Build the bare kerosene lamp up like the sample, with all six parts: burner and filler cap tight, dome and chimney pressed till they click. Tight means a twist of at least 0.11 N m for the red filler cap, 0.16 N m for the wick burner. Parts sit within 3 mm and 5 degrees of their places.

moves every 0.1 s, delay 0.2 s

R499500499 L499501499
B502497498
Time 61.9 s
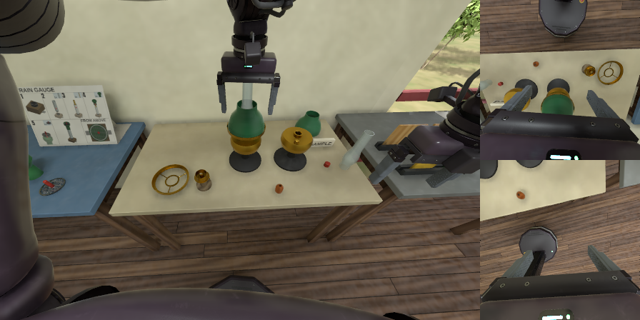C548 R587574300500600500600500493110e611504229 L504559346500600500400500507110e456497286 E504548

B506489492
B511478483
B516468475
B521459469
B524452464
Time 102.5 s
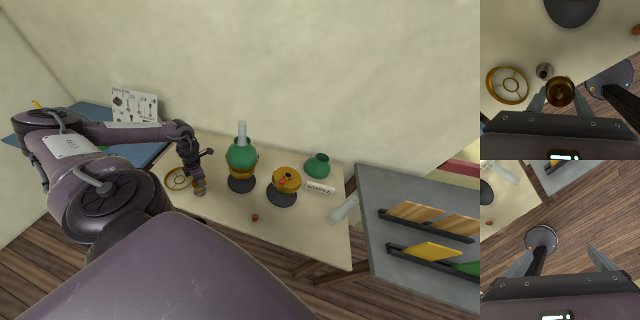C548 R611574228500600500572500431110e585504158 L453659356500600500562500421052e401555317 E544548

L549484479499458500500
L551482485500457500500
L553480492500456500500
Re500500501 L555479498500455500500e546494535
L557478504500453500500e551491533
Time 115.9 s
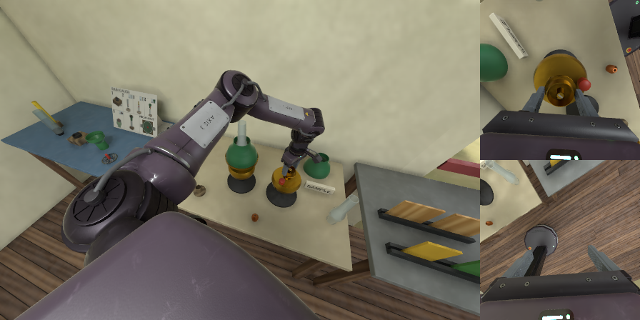C548 R610574227500600500572500431110e584504157 L557650367500600500421500438060e495547340 E544548

L499500500500442500500
L499500499500442500500
L499501499500442500500
L499501500500442500500
L499500499500442500500e499505499
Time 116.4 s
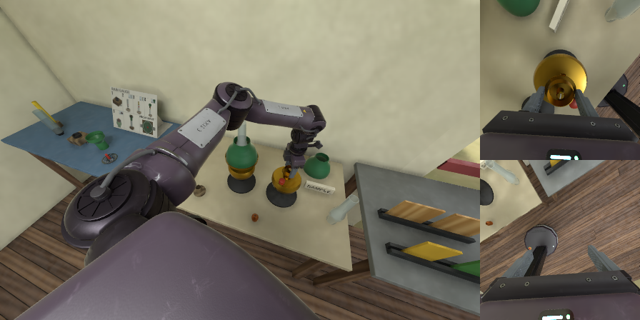C548 R610574227500600500572500431110e584504157 L557650367500600500505500400060e492553341 E544548

L499500499500442500500e501499499
L499500499501442500500e502498500
L499501499500442500500e502501500
L500501499500442500500e502501498
L499501499500442500500e501501499
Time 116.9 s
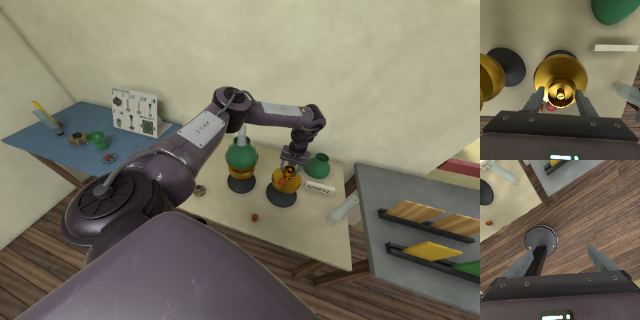C548 R610574227500600500572500431110e584504157 L557650367500600500595500470060e492556342 E544548

L499500499500442500500e501499499
L499500500500442500500e501499498
L500500500500442500500e503501499
L499501499500442500500e500502499
L499501499500442500500e502499500
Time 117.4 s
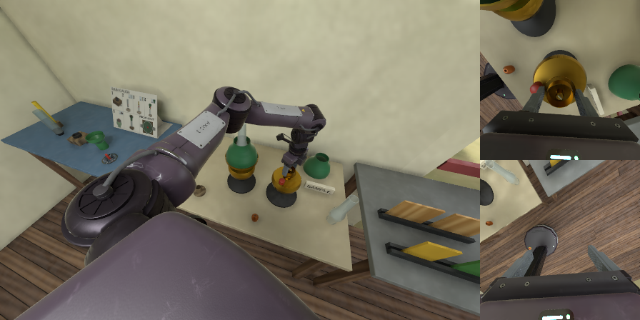C548 R611574227500600500572500431110e584504157 L557650367500600500570500572060e492556342 E544548

L499500499500442500500
L499500499500442500500e501502500
L498501499500442500500e501498500
L499500500500446500480
L499500500500467500500
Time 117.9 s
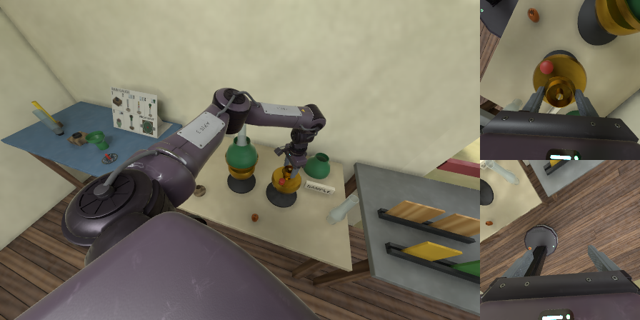C548 R610574227500600500572500431110e584504157 L557650367500600500467500595060e492557342 E544548

L498501499500488500500
L499501499
hold
hold
hold
hold
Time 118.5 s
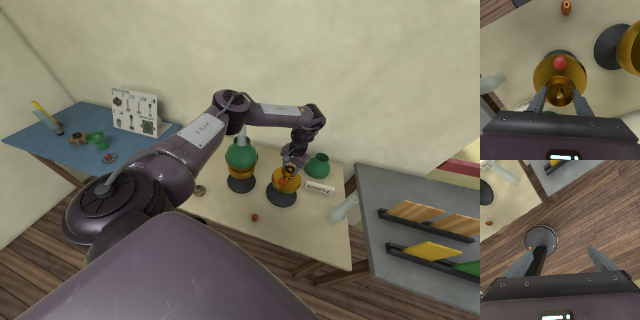C548 R610574227500600500572500431110e584504157 L557650367500600500432500574050e492558342 E544548

L498501500500525500500e504492500
L498501500500549500500
L498501500500558500500
L499501500500559500500
L499501500500559500500e507486496
L499501500500558500500
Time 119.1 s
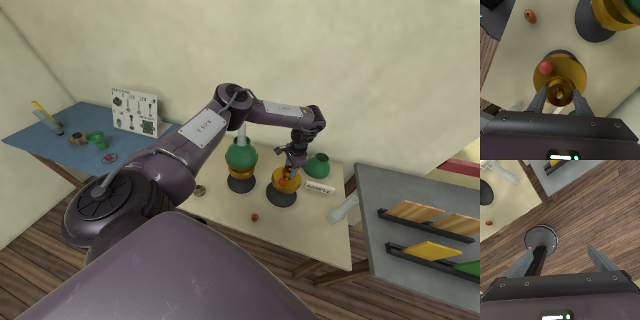C548 R610574228500600500572500431110e584504158 L557650367500600500495500600050e493554342 E544548

L498501500500558500500e502493499
L498501500500558500500e502497499
L498501500501558500500e500500500
L498501500501558500500e500502500
L498501500500558500500
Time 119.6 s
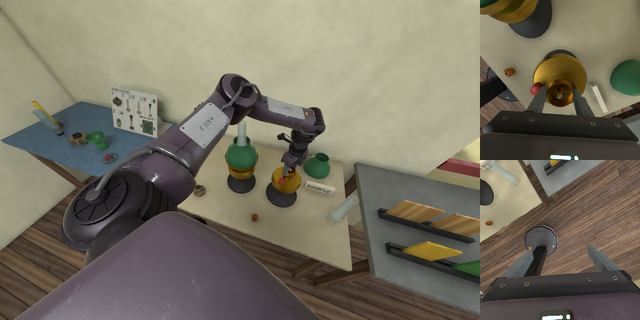C548 R610574228500600500572500431110e584504158 L557650366500600500581500559050e494549340 E544548

L499501500500558500500e501500500
L499501500500559500500e500503501
L499501500500558500500e499501501
L499501501500558500500e502499499
L499501501500558500500e501501500
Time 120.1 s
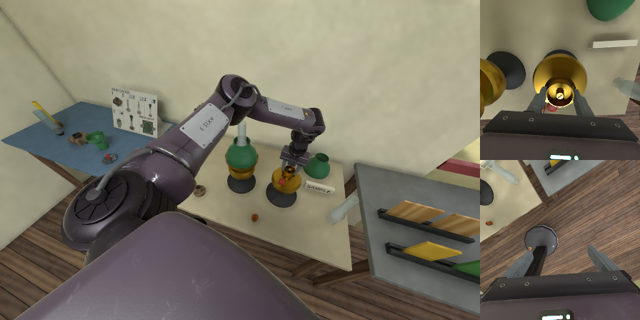C548 R611574227500600500572500431110e584504157 L557650366500600500583500444050e494549340 E544548

L499501500500558500500e501502500
L499501500500559500500e499501501
L499501500500559500500e499500501
L499501500500558500500
L499501500500558500500e501499500
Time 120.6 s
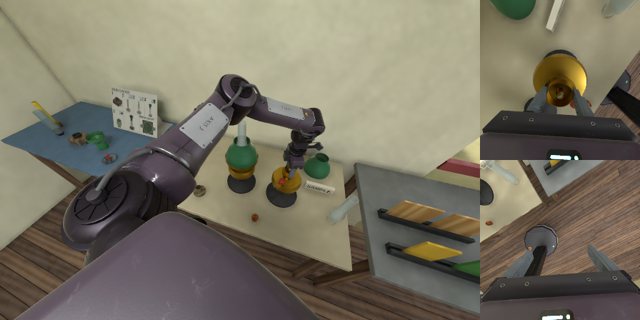C548 R611574227500600500572500431110e584504157 L557650367500600500499500400050e494549341 E544548

L499501500500554500514
L499500500500534500511
L499500500500512500500
hold
L499501499500496500500
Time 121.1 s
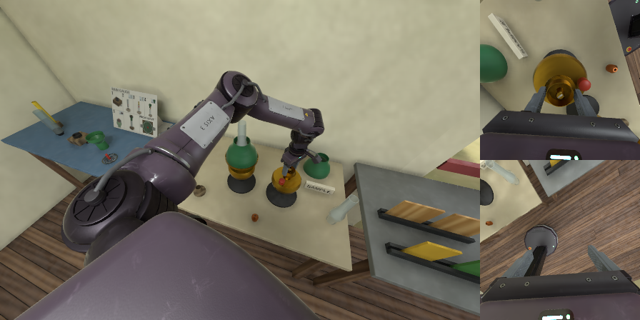C548 R611574227500600500572500431110e584504157 L557650367500600500417500444063e495547340 E544548

L499501499500475500500
L499500499500453500500
L498501499500444500500
L499501500500442500500
L499500500500442500500
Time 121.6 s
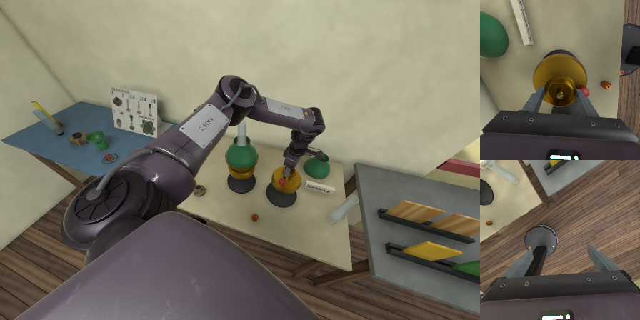C548 R610574227500600500572500431110e584504157 L557650367500600500451500413061e494549341 E544548

L499500499500442500500
L499501499500442500500
L499501499500442500500e501504500
L499501500500442500500
L500500500501442500500e501502499
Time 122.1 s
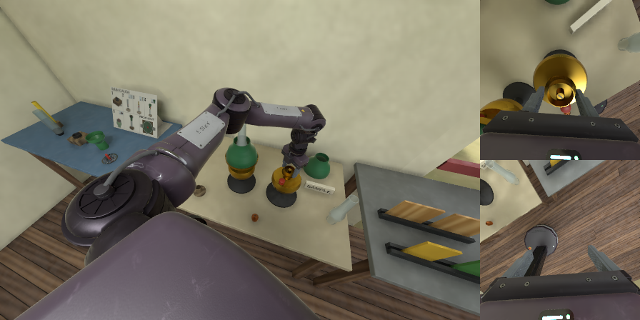C548 R610574227500600500572500431110e584504157 L557650367500600500556500417061e492557342 E544548

L499500499500442500500e501497499
L499500499500442500500e503496499
L499500499500442500500
L499501499500442500500e502502500
L498501500500442500500e502497500
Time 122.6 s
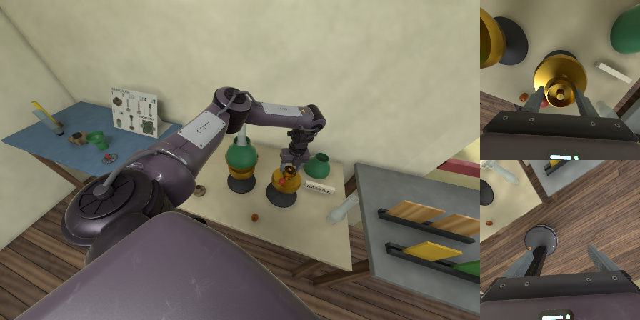C548 R610574227500600500572500431110e584504157 L557650367500600500599500513061e492556342 E544548

L499500499500442500500e502499500
L499500499500442500500e502501500
L499500499500441500500e502500500
L499500499500442500500
L499501500500442500500e501502499
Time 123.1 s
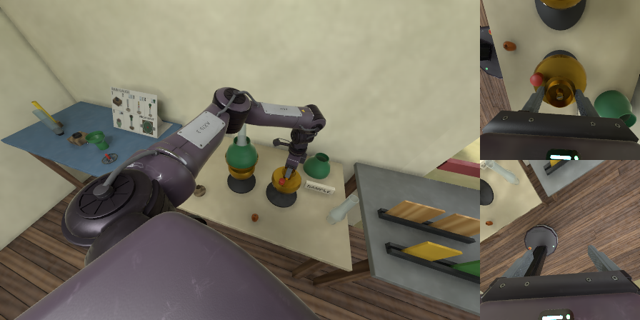C548 R610574227500600500572500431110e584504157 L557650367500600500533500594061e492556342 E544548

L498502500500442500500e502498500
L500500499500446500479
L499500499500466500500e500502499
L498500500500488500500
hold
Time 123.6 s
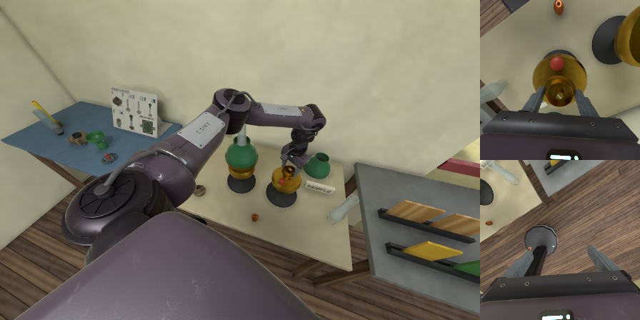C548 R610574227500600500572500431110e584504157 L557650367500600500441500581061e492557342 E544548

hold
hold
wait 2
L499501500500525500500
L499501500500549500500
L499501500500558500500
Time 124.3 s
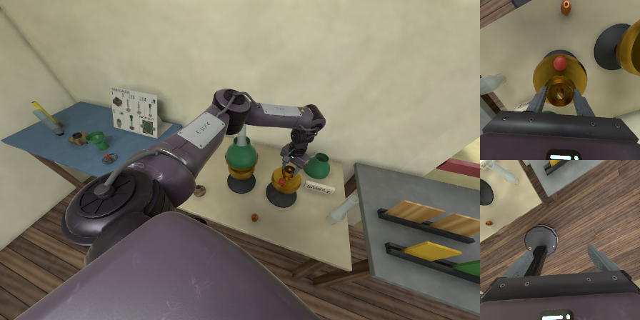C548 R610574227500600500572500431110e584504157 L557650367500600500432500574051e492557342 E544548

L499501500500558500500e505488499
L498501500500558500500
L498501500500558500500
L498501500500558500500
L498501500500558500500e502495499
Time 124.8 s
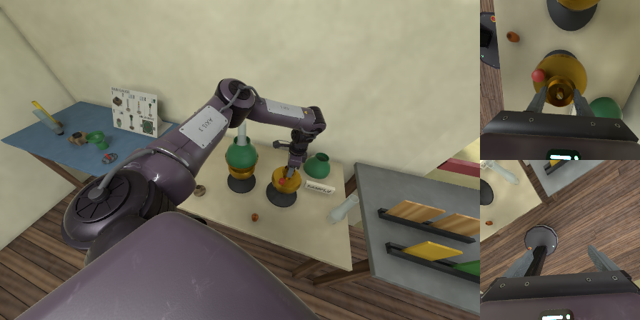C548 R610574228500600500572500431110e584504158 L557650367500600500538500592051e494551341 E544548

L498501500500558500500e501499500
L498501501500558500500e501500500
L498501501500558500500e501500500
L498501501500558500500e499501501
L499501501500558500500e500502501
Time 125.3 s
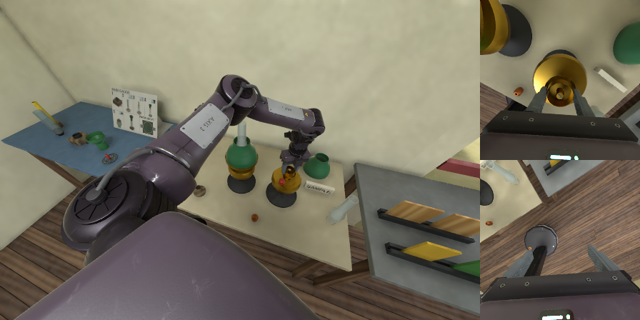C548 R611574227500600500572500431110e584504158 L557651367500600500600500507051e494549341 E544548

L499501500500558500500e500502501
L499501500500558500500e501499500
L499501500500558500500e501499500
L499501500500558500500e500500501
L499501500500558500500e499501501
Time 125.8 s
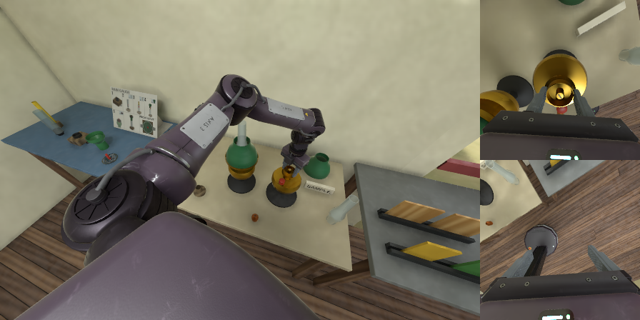C548 R610574227500600500572500431110e584504158 L557650367500600500551500414051e494549340 E544548

L499501500500558500500e499501501
L499501500500559500500
L499501500500559500500e501499500
L499501500500555500500
L499501500500536500500
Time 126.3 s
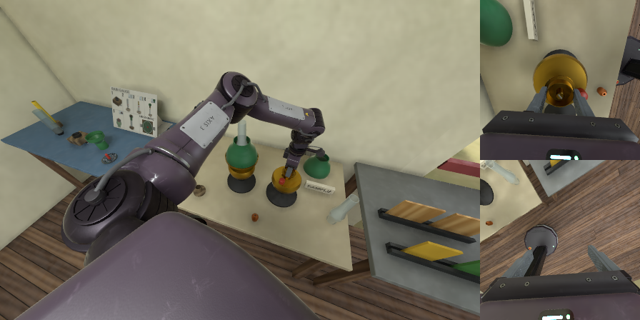C548 R611574228500600500572500431110e584504158 L557650367500600500447500415051e495548340 E544548

hold
L499500499
hold
hold
hold
hold
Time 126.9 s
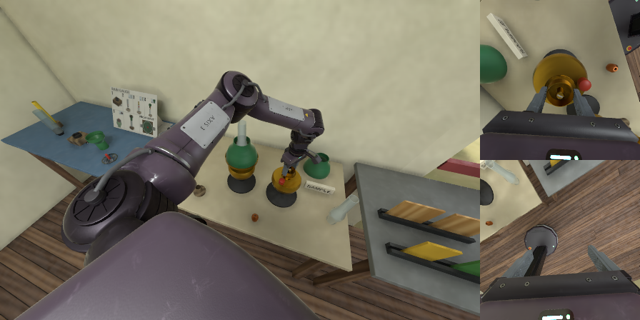C548 R610574227500600500572500431110e584504157 L557651367500600500417500444051e495547340 E544548

L499500499500501500515
hold
hold
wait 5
L499489499
L497477497500500500492
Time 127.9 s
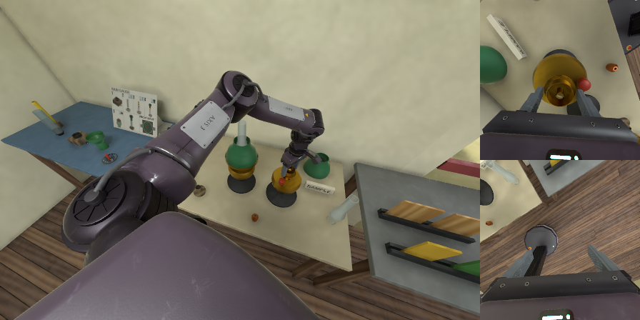C548 R610574227500600500572500431110e584504157 L557650367500600500417500444066e495547340 E544548

L489470488
L480470478
L472477471
L466489466499500500500
L464502465
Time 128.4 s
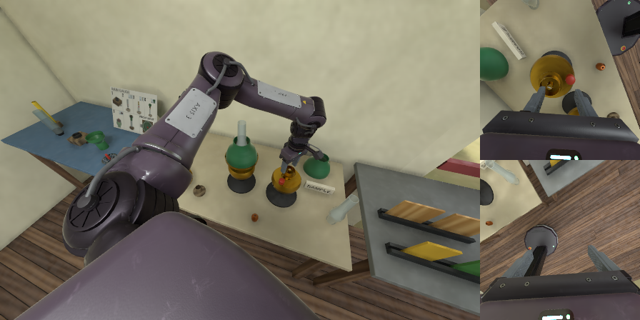C548 R610574227500600500572500431110e584504157 L551637360500600501417501444058e487539342 E544548

L465512466
L467520468
L468527470
L470534473
L473539477e485527505
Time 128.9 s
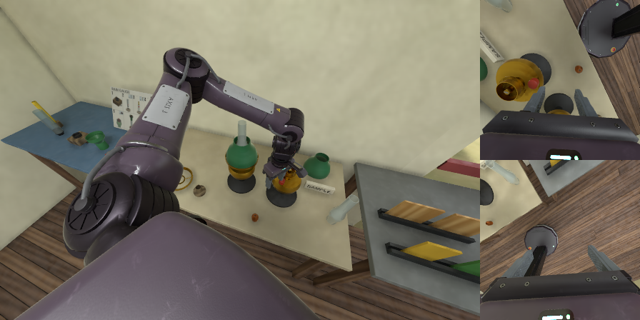C548 R611574228500600500572500431110e584504158 L533642342500600500417500444058e468538346 E544548

L477542481e487538504
L480544486
L485545489
L489543492e501524500
L493534495e498525499
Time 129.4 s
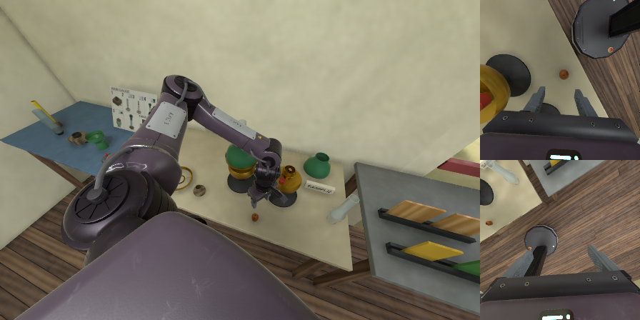C548 R611573228500600500572500431110e584504158 L520663332500600500417500444058e461552348 E544548

L496525498
L498518499
L499512499
L500507499
hold
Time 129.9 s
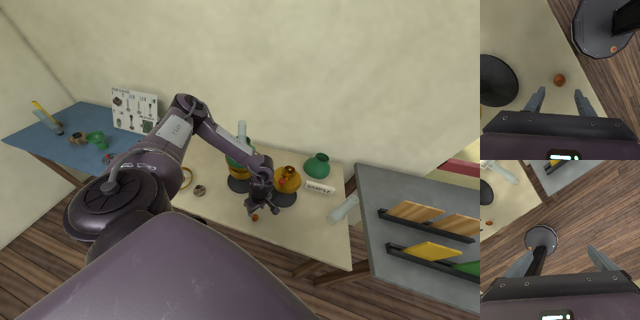C548 R611574228500600500572500431110e584504157 L518679330500600500417500444058e462563348 E544548

L499500500
hold
hold
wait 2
L499512500
L499523501
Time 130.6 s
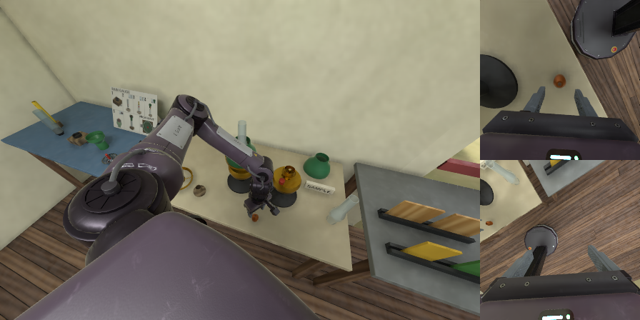C548 R611574228500600500572500431110e584504158 L518680330500600500417500444058e462564348 E544548

L499529500
L500528500
L499523499
L499515499
L499507499
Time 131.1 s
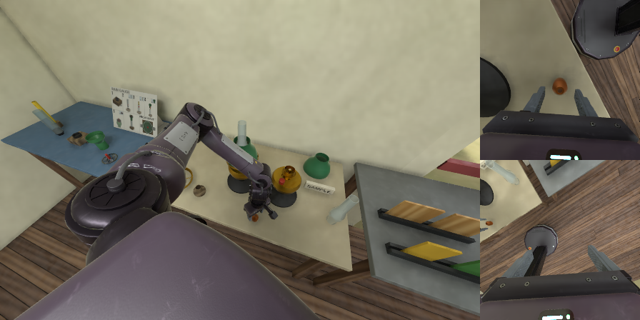C548 R611574228500600500572500431110e584504158 L517689331500600499417499444058e466570346 E544548

L500502500
L500501500
L500501499500500500464
hold
L499500500
